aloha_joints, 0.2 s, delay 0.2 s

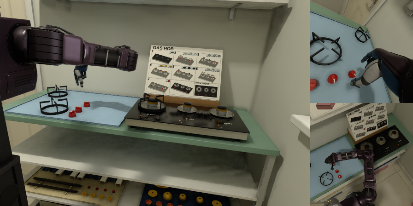R joints 78 34 -81 109 65 -69 29, 487 -14 143, -6 -11 -99, 70 71 -12, 39, tips 13 4 105, 13 74 106, 5 36 63, -9 34 56, -18 33 51. Torso joints 706. Base. Camera -464 -557 417, 94 13 -33, 16 -99 6
[1.358, 0.599, -1.419, 1.897, 1.132, -1.205, 0.514, 0.48, 0.013, 0.004, 0.105, 0.013, 0.074, 0.106, 0.005, 0.036, 0.063, -0.009, 0.034, 0.056, -0.018, 0.033, 0.051, 0.706, 0.000, 0.000, 0.000]

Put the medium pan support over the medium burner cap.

[1.375, 0.344, -1.522, 1.834, 1.023, -1.201, 0.748, 0.48, 0.013, 0.004, 0.105, 0.013, 0.074, 0.106, 0.005, 0.036, 0.063, -0.009, 0.034, 0.055, -0.018, 0.033, 0.050, 0.704, 0.000, 0.000, 0.000]
